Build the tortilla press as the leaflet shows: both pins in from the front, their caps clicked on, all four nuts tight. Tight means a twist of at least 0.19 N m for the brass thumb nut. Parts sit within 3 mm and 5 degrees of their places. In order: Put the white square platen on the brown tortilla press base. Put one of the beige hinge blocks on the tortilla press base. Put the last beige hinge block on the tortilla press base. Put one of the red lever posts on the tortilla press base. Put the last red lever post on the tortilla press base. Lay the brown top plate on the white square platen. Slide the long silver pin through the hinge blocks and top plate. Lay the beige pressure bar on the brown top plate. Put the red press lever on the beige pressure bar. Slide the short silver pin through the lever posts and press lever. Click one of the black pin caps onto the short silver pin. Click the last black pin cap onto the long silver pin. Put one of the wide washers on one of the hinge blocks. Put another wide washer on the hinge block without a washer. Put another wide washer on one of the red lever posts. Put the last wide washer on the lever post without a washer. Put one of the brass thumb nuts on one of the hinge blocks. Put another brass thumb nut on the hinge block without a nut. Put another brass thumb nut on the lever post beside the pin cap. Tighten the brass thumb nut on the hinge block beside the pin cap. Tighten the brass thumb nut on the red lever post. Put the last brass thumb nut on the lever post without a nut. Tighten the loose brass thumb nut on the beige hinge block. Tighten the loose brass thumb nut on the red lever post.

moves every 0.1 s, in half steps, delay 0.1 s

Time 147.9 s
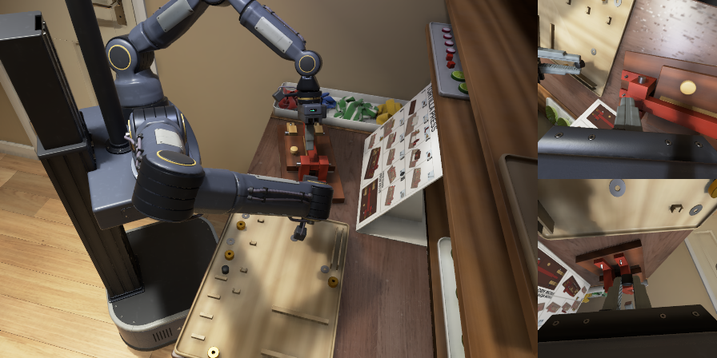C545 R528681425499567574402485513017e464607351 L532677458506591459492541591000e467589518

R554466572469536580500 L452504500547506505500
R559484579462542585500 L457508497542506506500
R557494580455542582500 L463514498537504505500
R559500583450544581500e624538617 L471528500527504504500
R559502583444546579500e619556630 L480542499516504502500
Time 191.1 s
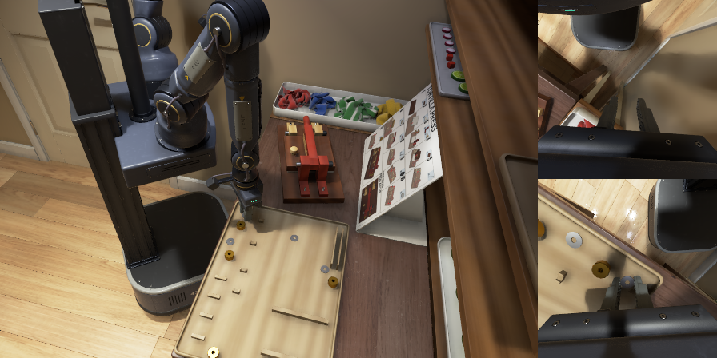C545 R489712424500600500458500591021e486575425 L467672575500600500460500592030e411558577

R499474498
R498446501
R499420503
R507404517
R518400538
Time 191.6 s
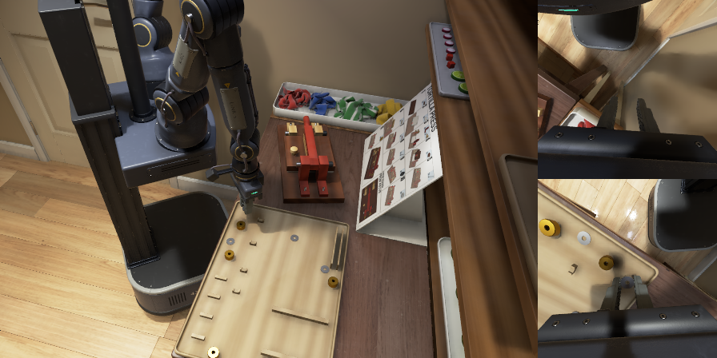C545 R489701424500600499458501591021e471567426 L467672575500600500460500592030e411558577

R536416570
R552438595
R563464611
R565486618
R568498623
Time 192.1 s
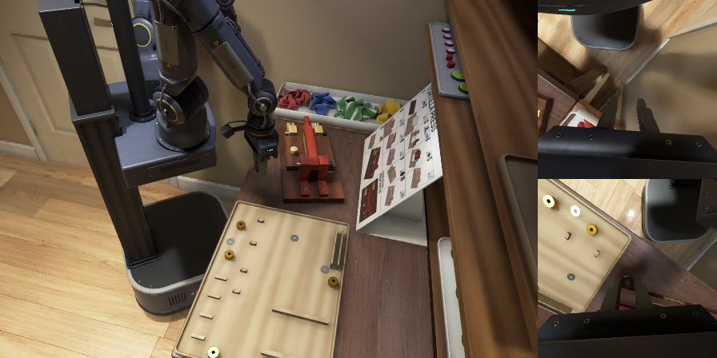C545 R500682443500600499458501591021e456559436 L467672575500600500460500592030e411558577

R571500626
R569502624
R567502621e609542510
R568502623
R567500621
